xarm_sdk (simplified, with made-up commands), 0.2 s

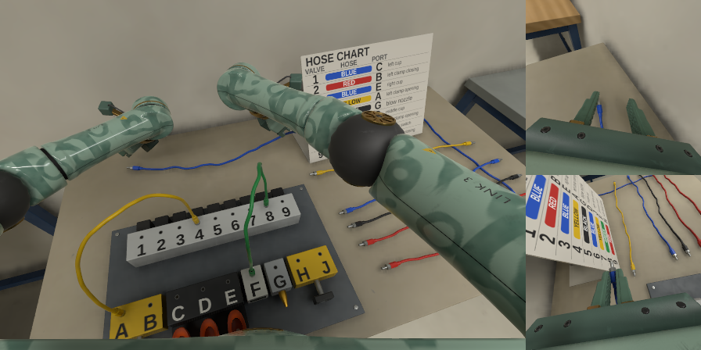R 591 -96 152, 20 -68 -71, -96 -28 0, 11. L 594 372 87, 30 64 -71, 90 -43 0, 49. Base. Head 0 53. Camera 116 1 584, 60 0 -80, 0 -100 0
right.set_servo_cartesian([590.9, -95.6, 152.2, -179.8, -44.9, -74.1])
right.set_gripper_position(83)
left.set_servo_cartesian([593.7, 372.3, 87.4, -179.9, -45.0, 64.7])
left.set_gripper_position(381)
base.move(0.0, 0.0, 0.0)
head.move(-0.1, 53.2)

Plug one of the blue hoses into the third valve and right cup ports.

right.set_servo_cartesian([592.5, -98.9, 151.6, -179.8, -44.8, -74.0])
right.set_gripper_position(0)
left.set_servo_cartesian([593.2, 371.3, 82.2, -180.1, -45.1, 64.5])
